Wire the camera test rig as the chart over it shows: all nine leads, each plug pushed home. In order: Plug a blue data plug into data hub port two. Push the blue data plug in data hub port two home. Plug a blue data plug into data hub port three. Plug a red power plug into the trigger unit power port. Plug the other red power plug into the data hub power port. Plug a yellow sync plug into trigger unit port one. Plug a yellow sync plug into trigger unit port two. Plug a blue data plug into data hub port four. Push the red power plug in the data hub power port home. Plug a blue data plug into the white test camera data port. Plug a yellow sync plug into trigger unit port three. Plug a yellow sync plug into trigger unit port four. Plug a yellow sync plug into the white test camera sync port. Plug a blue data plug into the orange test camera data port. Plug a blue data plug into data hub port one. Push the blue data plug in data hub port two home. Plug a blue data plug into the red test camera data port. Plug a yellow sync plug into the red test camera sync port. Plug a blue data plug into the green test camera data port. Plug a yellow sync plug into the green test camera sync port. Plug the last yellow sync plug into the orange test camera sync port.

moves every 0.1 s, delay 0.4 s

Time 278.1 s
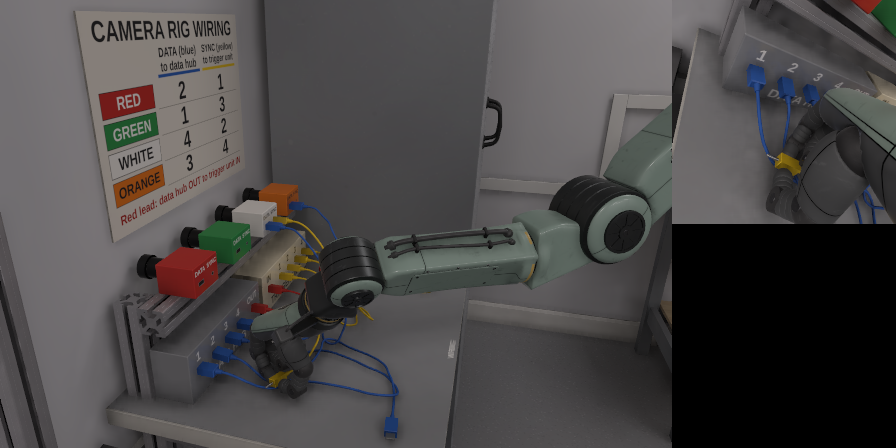C521 R479630412498600498432500573000t522540628i525566630m508553587r487549577e588563414

R509480497m500500496r500501497
R513480496
R515481496t502511495m500500497r500501497
R511486497
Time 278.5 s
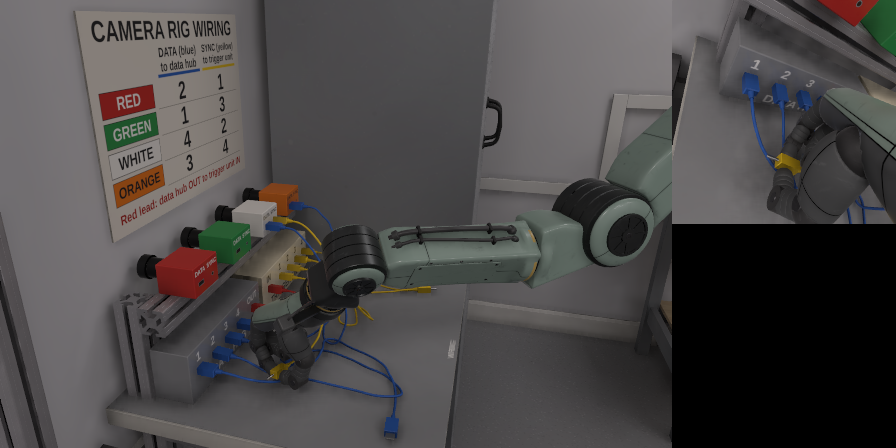C521 R480625411497600498432500573000t522541629i526566630m508553582r487549574e589565414

Rm500501497r500501497
hold
hold
hold
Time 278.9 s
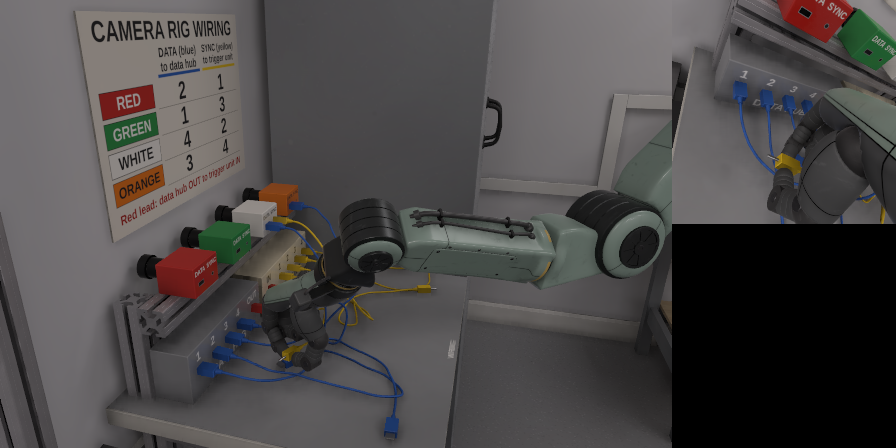C521 R485616410497600498432499573000t522541629i525566630m508553578r487550571e594569414

hold
hold
R500499500
hold
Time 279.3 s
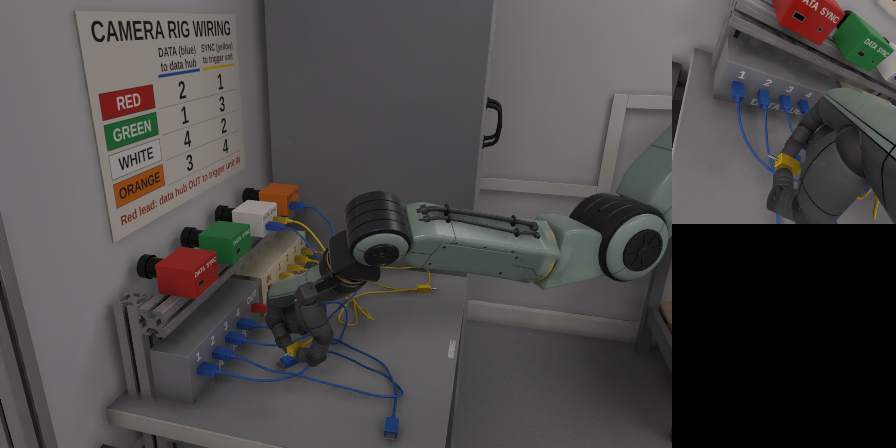C521 R486615410498600498432500573000t522541629i525566630m508554576r486551568e594569414

R500499500
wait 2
R512500501501491501500
R525500502501482501500
R532501503502479501500
R535501504502475501500
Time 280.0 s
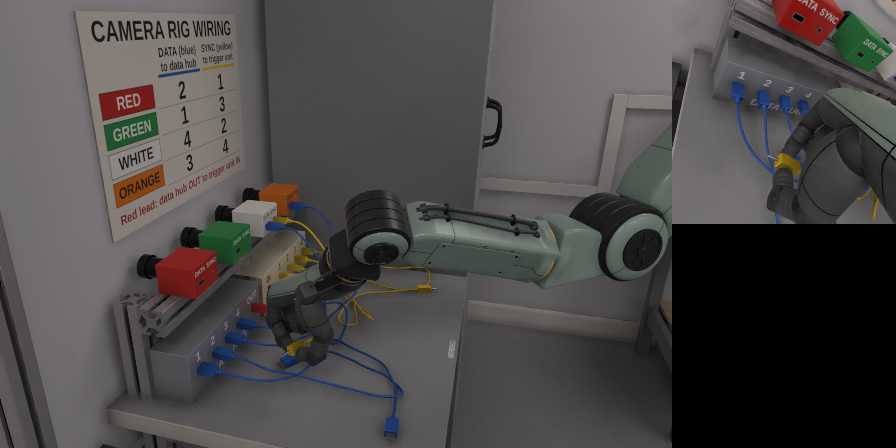C521 R486614410498600498432500573000t522541629i525566630m508554575r486551568e594569414

R537504506502472501500
R536505513502471501500
R534507519503471500500
R532508523503472500500
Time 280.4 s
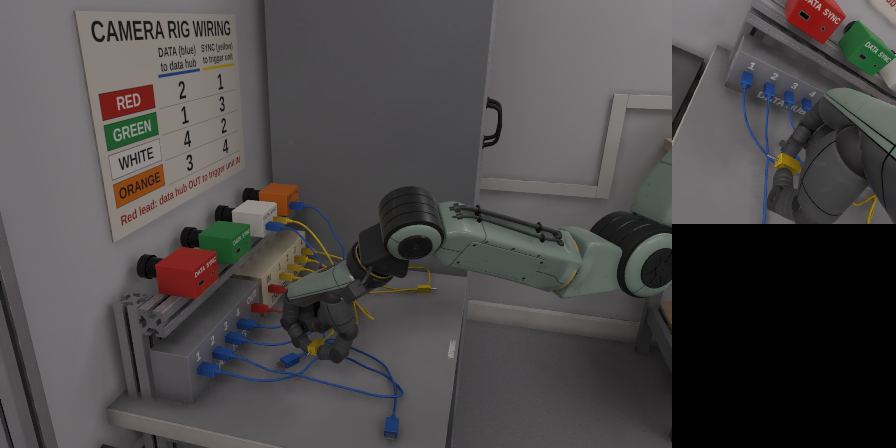C521 R495614410496600500418497557000t522541629i525566630m508554575r486551568e606579418

R530509525502472500500
R528509526502473500500
R527510526502474500500
R524512527502476500500
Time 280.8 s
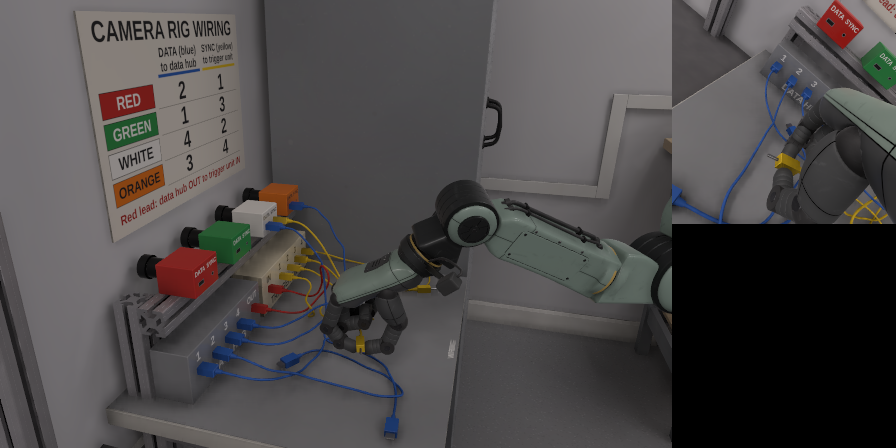C521 R511616415495600502402494516000t522541629i525566630m508554575r486551568e625589427

R521513526502478500500
R517514522502482499500
R512515518502487499500
R506514511501493499500
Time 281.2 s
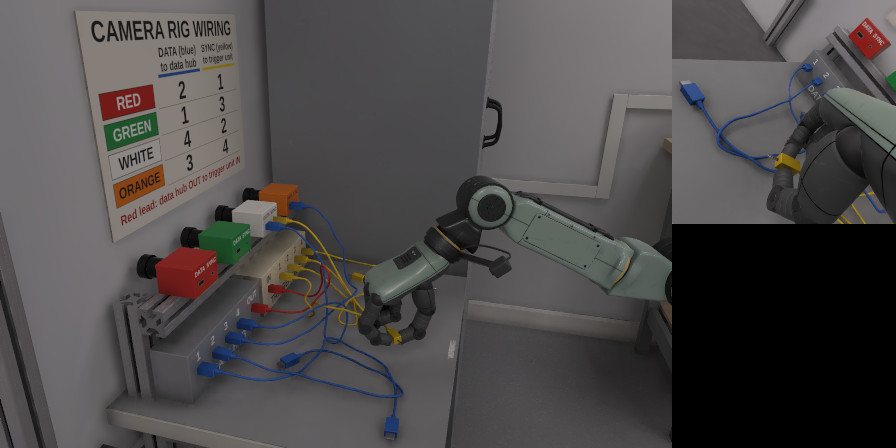C521 R523620427493600503404494474000t522541629i525566630m508554575r486551568e637593434

R503513504
R501508501
R500502500500500500500
hold
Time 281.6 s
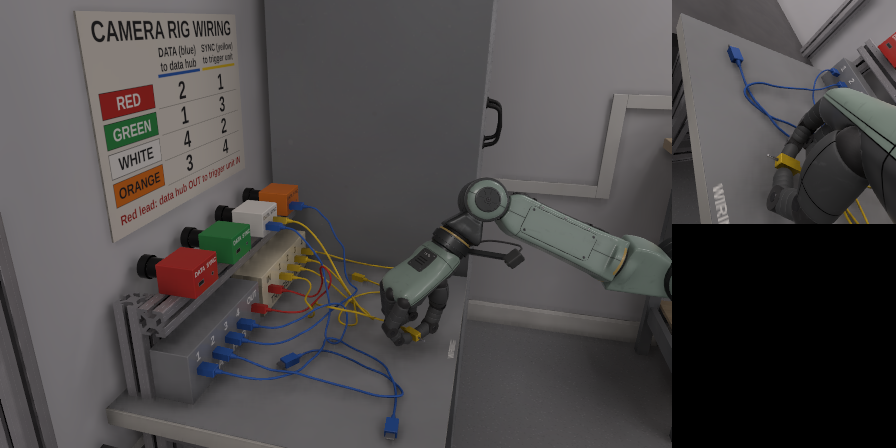C521 R531626437491600504414494448000t522541629i525566630m508554575r486551568e640594437

hold
hold
Rt501508496i502493496r500501500
Rt500503499i500497499
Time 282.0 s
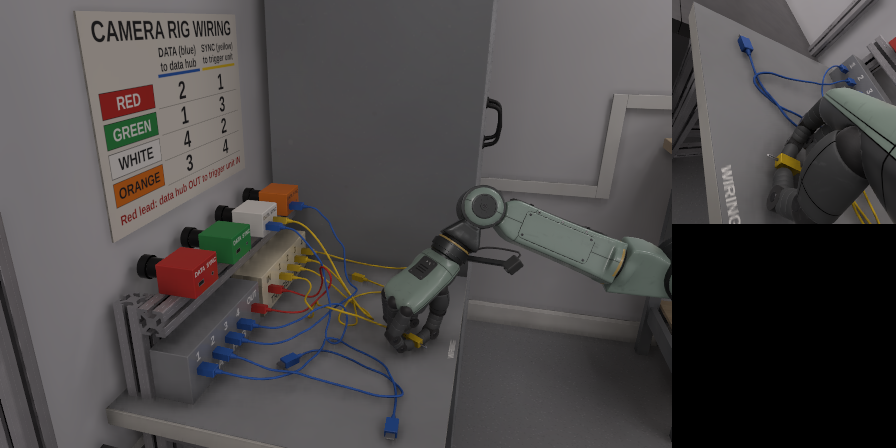C521 R531630438492600504416495447000t522541629i525566630m508554575r486551568e641594437

Rt500499500i500501500r500499500
Rr500499500
Rt500499500
Ri500501500
Rt501497500i500503500
Rt501495500i499508500m500499504r500499503
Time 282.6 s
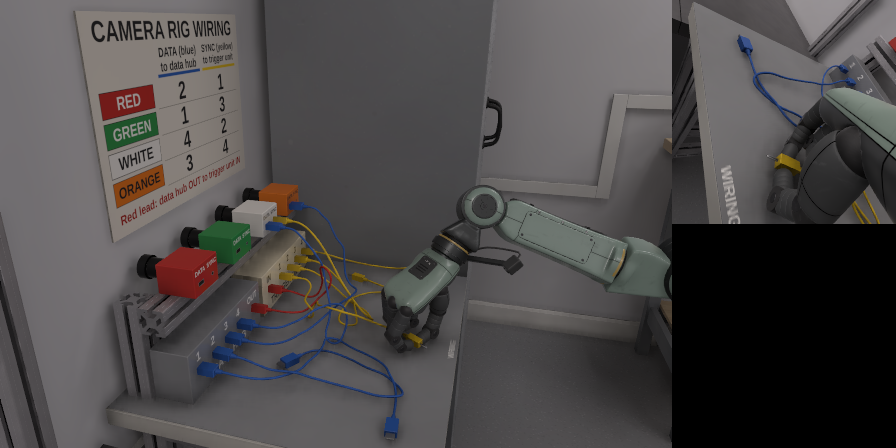C521 R531630438492600504416495447002t522539629i525567630m508554575r486551568e641594437

Rt501496499i499508499m500499507r500499506
Rt500499500i499505500m500501508r500498509
Rt500502500m500500507r500499507
Rt500503500m500500507r500499506
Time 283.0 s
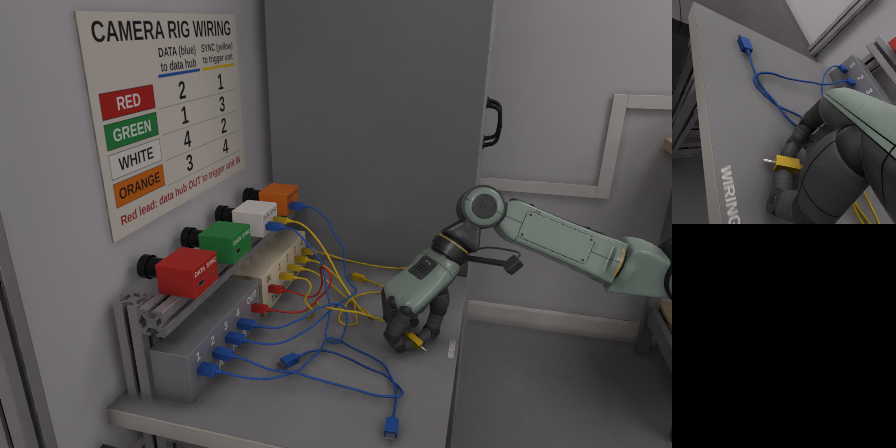C521 R531630438492600504416495447004t522538629i525569631m508554575r487550568e641594437

R500498500i500499500m500499506
R500494500t500503499i500497499m500499503r500500502
R500490500t500506497i501493497m500500498r500501497
R498483499500501501500t501510496i502490496m500500496r500500496
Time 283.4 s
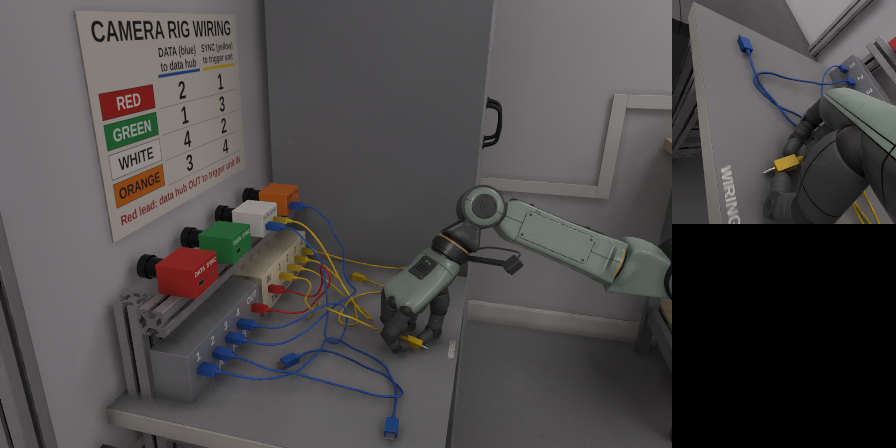C521 R531630438492600504416495447011t522535629i524576630m508554584r487548576e641594437

R494477496500503501500t501508497m500500496
R487472492500506502500t500504499i500497499m500500496r500500497
R481470489500508504500t500502500i500499500m500500496r500500497
R477470487500510505500t500500501i500500501m500500496r500500497
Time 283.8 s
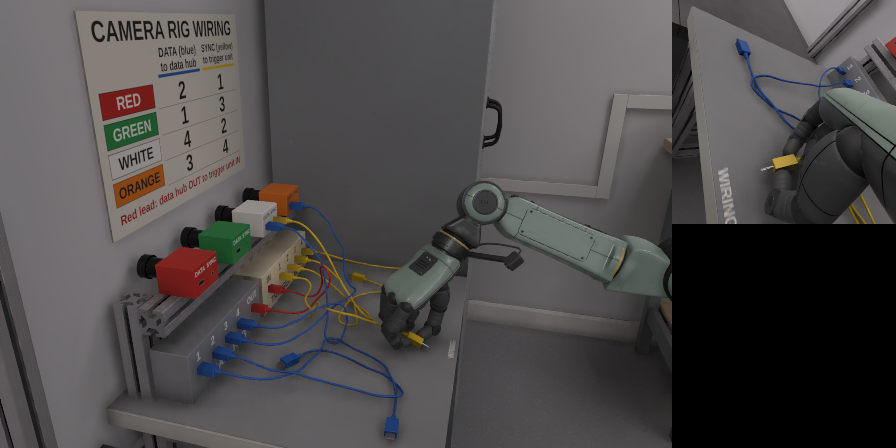C521 R531627438491600504416495447005t522538628i524573630m508552588r487548579e640594437

R474472485499512506500t500499501i500500501m500500496r500501497
R472480483499514507500t500501500m500501497
R469488481499515507500t500501500i500499500m500501500r500502499
R467496480498515508500t500501500m500500502r500500501
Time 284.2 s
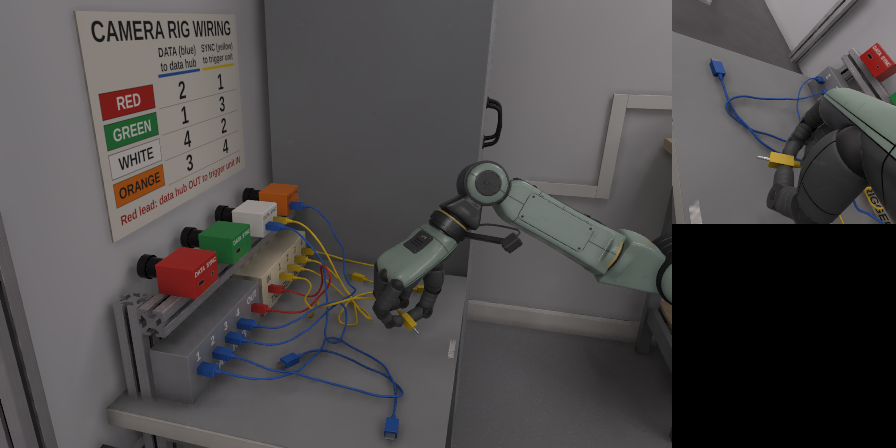C521 R526616435488599504412491454000t523542627i525570628m508553583r487548574e636593437

R466500480498516509500i500499500m500499504r500500503
R466502480498517509500m500499504r500499504
R465502479497516509500t499500500m500500504
R466506479497515509500r500500503
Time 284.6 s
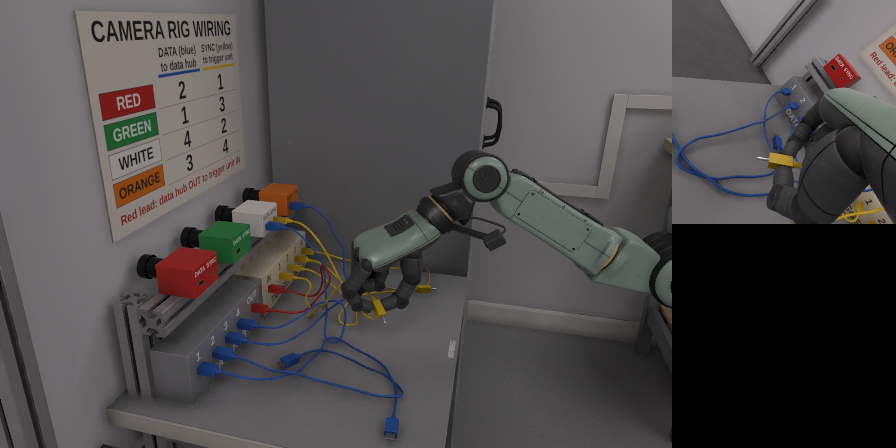C521 R513606427480598507405483474001t523542628i524571630m508553579r487550571e630591433

R466510480497515509500m500500503r500500502
R468514481497514509500
R471516482497513509500t501500500r500500501
R481512488498509506500
